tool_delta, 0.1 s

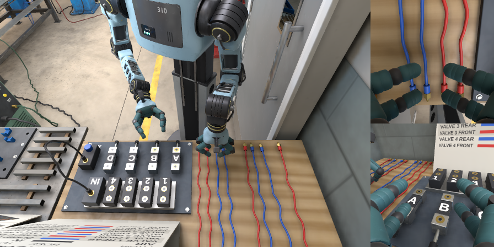R -156 614 490, 31 14 -94, -95 5 -31, 61, tips 19 -38 131, 19 39 131, -19 39 131, -19 -38 131. L 69 676 417, -2 99 -13, -100 -1 9, 22, tips 19 19 109, 19 -19 109, -19 -20 109, -19 19 109. Base. Camera 1591, -4 77 64, 100 6 0

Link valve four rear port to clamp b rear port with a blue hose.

R507452527517506495499t500500500i500500500m500500500r500500500 L465490518501487495501t500501500i500500500m500500500r500500500 B500500500
